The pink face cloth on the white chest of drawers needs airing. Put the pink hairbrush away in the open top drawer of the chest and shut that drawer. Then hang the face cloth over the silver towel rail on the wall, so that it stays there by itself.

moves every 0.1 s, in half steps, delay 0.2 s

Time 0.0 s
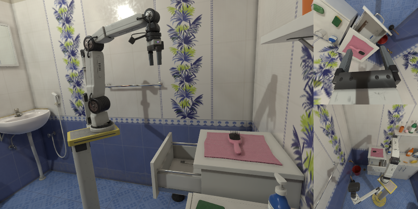C512 R500500449501600500455500589068

hold
R510504499502506499500
R524512496504518499500
R546524492508534497500
R567534491511548494500
R583544487513558493500
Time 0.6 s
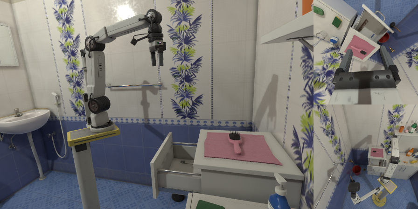C512 R503501449501600502463499593068

R591550487515566495500
R595554485518570496500
R593556486518572496500
R589558487518570498500
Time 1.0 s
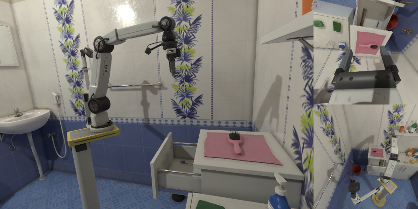C512 R521511446508599510506489599068

R588560490521570499500
R585564489522570501500
R581568490522570503500
R575570490523568505500
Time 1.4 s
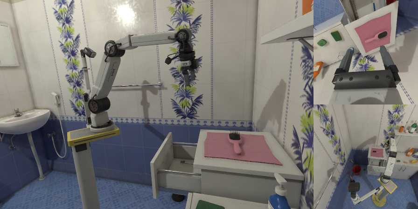C512 R540523444516597518554476581068

R573570491525568504500
R569572492525568506500
R566574494526568508500
R563576492526568508500
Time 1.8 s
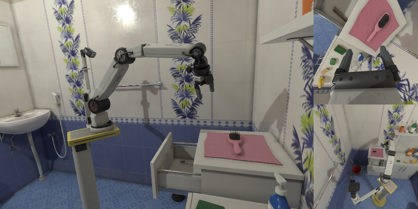C512 R556538442523594526586468539068

R559578494529568509500
R555580493529566511500
R552580492529566511500
R549580493529566511500
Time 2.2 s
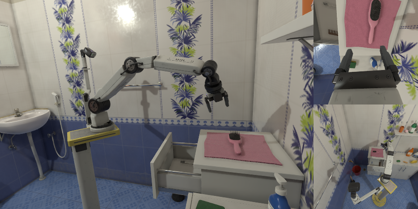C512 R569555440531590531595472487068

R545582495532564512500
R541580496530560513500
R537572495527554511500
R529556498522544507500
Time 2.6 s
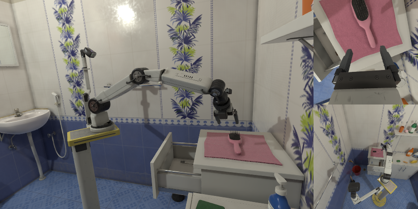C512 R578570439538586534582486445068

R518538498515530505500
R510520499508516504500
R504508501
R502502499500502500500
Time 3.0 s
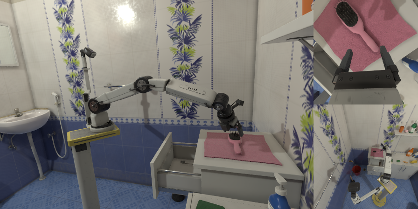C512 R585583438543583535559503420068

R500500500
hold
R500500500500500500497
R503510503500498500500
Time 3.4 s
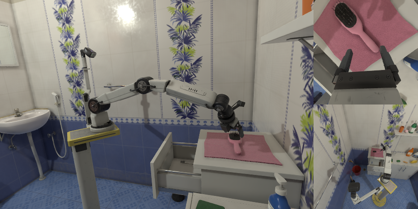C512 R585583438544583535558503419068

R506526506
R512540510498498501500
R515550514498498501500
R516552515498496501500
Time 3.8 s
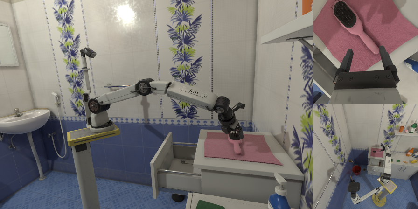C512 R586587439543583535559503419065

R515544512
R514536510
R512534510
R512532510
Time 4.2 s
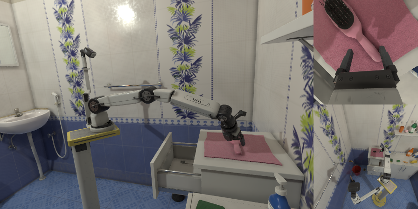C512 R589597442542584535560503420065

R512526509500500500497
R501518508499498503500
R485510512493494505495
R473504514490486508500
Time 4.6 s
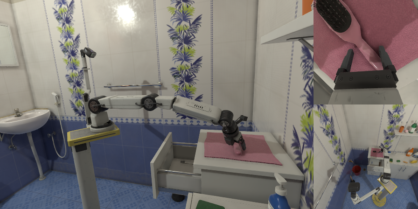C512 R591603444542584535560503420062

R466502518485480512489
R468502522482480515500
R473500525482480515500
R483500517486484514500
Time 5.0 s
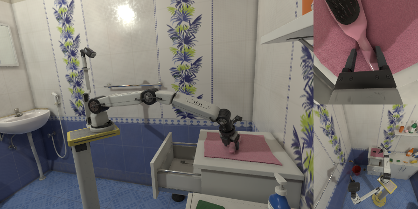C512 R586604447533589531569500427046

R496502508489488510500
hold
R502502499499498503500
hold
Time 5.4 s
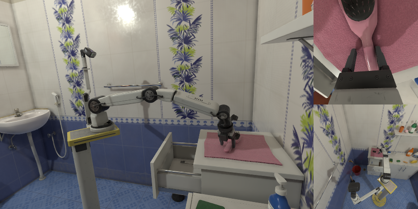C512 R583604450522594525576500435046

R500500500500500500460
R500500500500500500460
R500500500500500500467
hold
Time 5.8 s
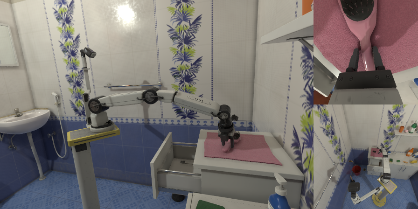C512 R583604450521594525576500435027

hold
hold
R500480500
R498462501
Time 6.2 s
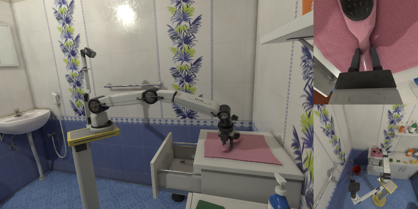C512 R583604450521594525576500435026

R487456505
R470462511
R457472515
R447488519500502500500
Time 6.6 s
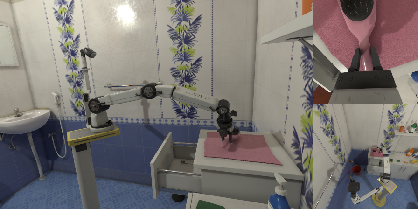C512 R581597451521595525576500435026

R439500520
R433502522
R424504525
R415506530500502500500
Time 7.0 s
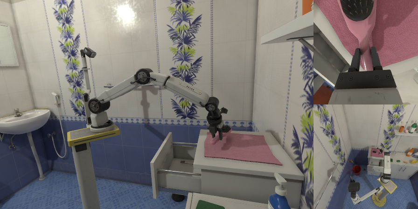C512 R570595455521595524575500434026

R407508531
R400508534502502499500
R396508535503502501500
R394506536501504502500
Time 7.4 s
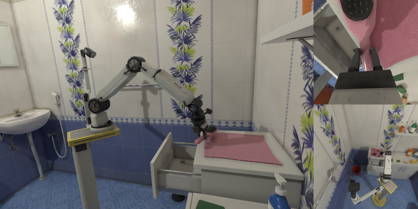C512 R551596461522595524575499433026

R400506534
R405506532
R427506526
R449504518500502500500
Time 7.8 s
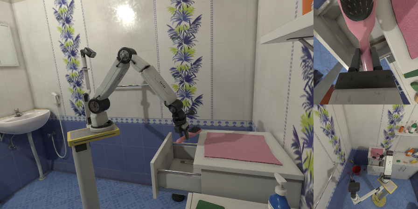C512 R532598467522595524573500432026

R474502509
hold
R500500500
R500500500
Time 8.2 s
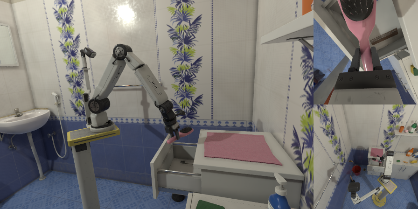C512 R520599471523595523573500431026

hold
R502514499
R502534499
R504560501500502500500
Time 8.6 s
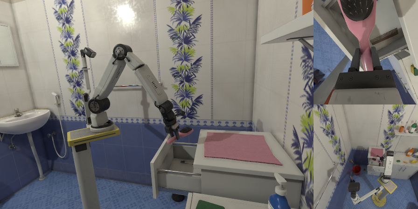C512 R520599471522595523573500431026

R507576502500504500500
R507580502500508500500
R508576499500514500500
R510570499500520500500
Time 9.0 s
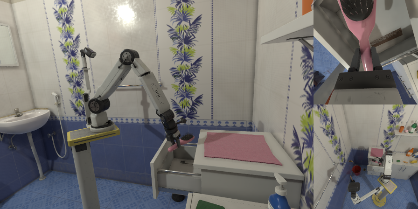C512 R521612472522595523571500430026

R511566500500526500500
R511560500499528498500
R511558500501530497500
R513556500502530499500
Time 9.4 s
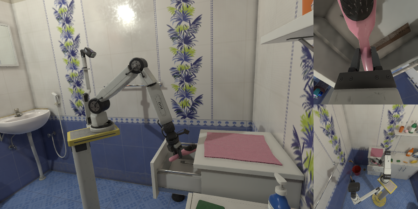C512 R523626471525595519561500421026

R513556500500530500500
R512554498499528498500
R510552499499526498500
R508546499501522497500
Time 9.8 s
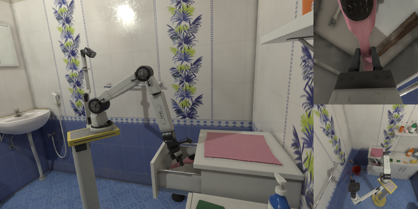C512 R525640472529595513540500408026

R506540500502516499500
R504536499500510500500
R502532499
R500526500
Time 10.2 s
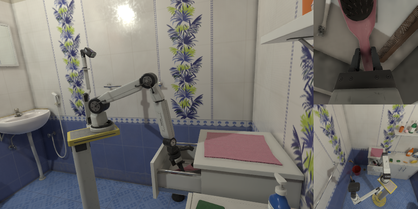C512 R527649471531595509528500404026

hold
R500504500
hold
hold
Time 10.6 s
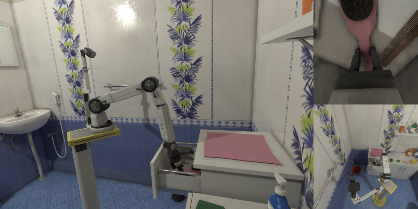C512 R527654471531595508526500403026

R500498500500500500516
hold
R500500500
hold
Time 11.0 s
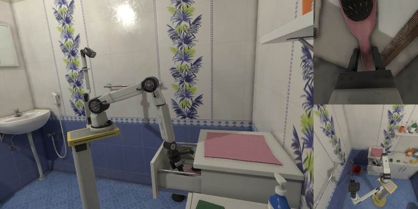C512 R527654471531595508526500403042

R500494500
R500476500
R500454500
R500430500
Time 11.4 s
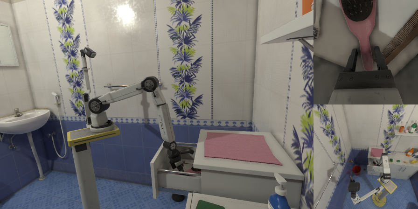C512 R527653471531595508526500403042

R498416501
R499422503
R499434503
R498438501
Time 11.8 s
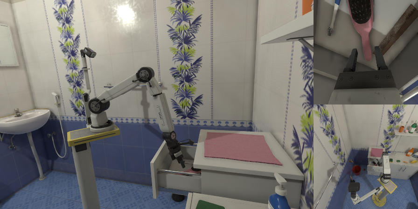C512 R527638471532595508526500403042

R498440501
R498444501
R499446503
R499446503
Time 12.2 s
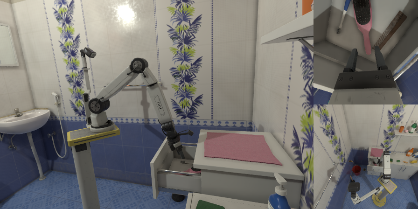C512 R527625472532595508526500403042

R487440511503500501471
R465430527503500503500
R442438546504502505500
R424462561506502506500
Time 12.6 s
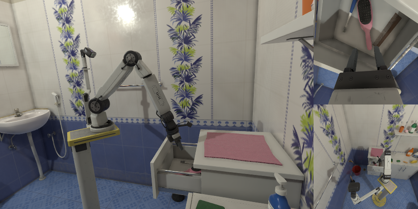C512 R525612473531595509526501404029

R414484569509502507500
R411494572509502507500
R423502564506502506500
R441510549506502504500
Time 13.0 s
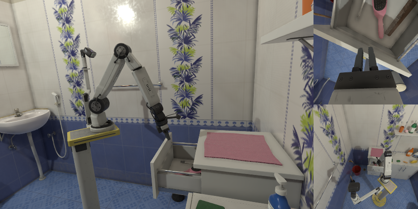C512 R511605485528595512525505403013

R454516538
R465520532503500503500
R481530519503500503500
R494536508
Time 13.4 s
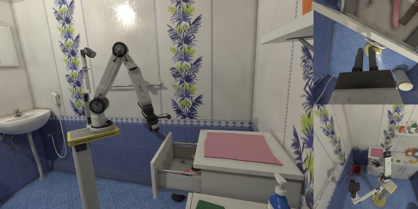C512 R496607496525596516523510403013

R503538501
R503538501
R506540498
R508538497
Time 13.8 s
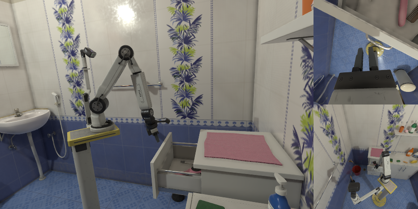C512 R495614498524596517523512403013

R504522499
R502508499
hold
hold
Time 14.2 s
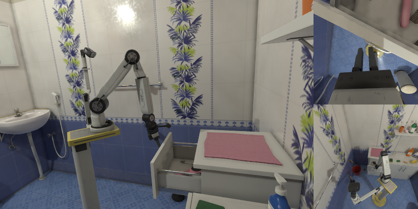C512 R496620498524596517523512403013

R519500493501502496500
R540500486500502489500
R559500481500502483500
R570502477501502478500
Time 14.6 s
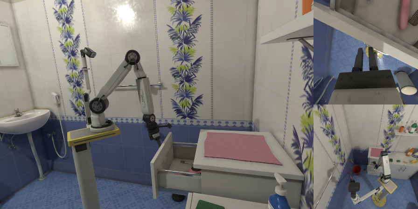C512 R499620497526595517523511403013

R580502474500502477500
R578502474501502478500
R578500474501502478500
R578500474501502478500
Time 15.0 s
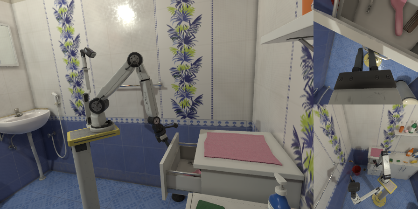C512 R513621492540590517523508403013

R576500475500502477500
R576502475498500477500
R576502475498500477500
R574500476500502477500
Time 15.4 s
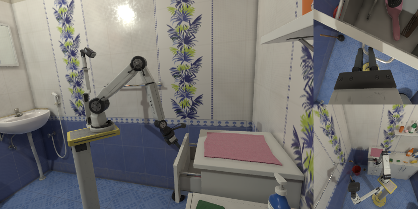C512 R527621488552584517523506403013

R565500479501502478500
R555500480500500483500
R541500485
R532500489499500496500
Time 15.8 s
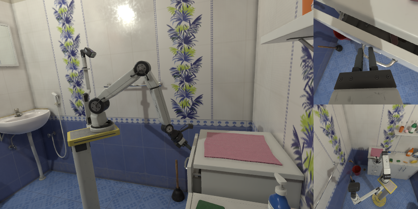C512 R544622482566573517523501403013

R526500491
R524500491
R523500492
R517500494
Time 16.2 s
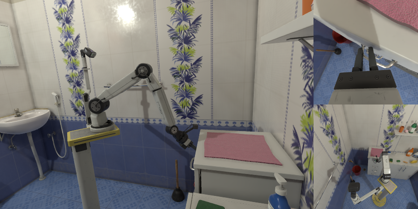C512 R551621480568571517523500403013

R511500496
hold
hold
R496490501
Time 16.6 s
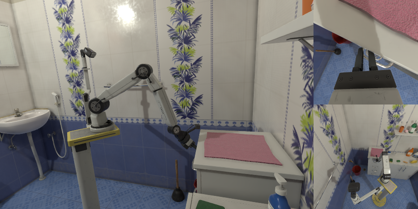C512 R552622479568572517524500403012

R481478507501500497540
R462464513498496501540
R454456514496492506531
R467456510493488509500
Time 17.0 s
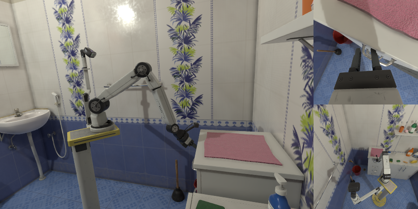C512 R550618480568571517524501403035

R485460501491482512500
R497462497490480512500
R500464494490482512500
R502472495489484510500
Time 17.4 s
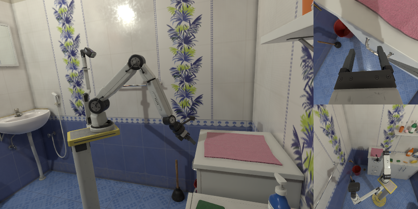C512 R544610482563575519532498405055

R504478494491484510500
R504478494493486509500
R506478494493486509500
R506480494493486509500
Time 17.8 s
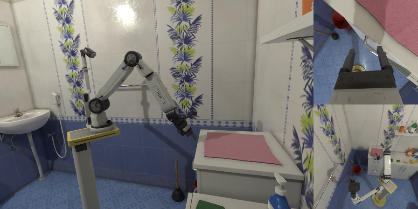C512 R545603480553582521545493411055

R506480494493486509500
R508480493491484510500
R513482489489482510500
R514482486489482510500
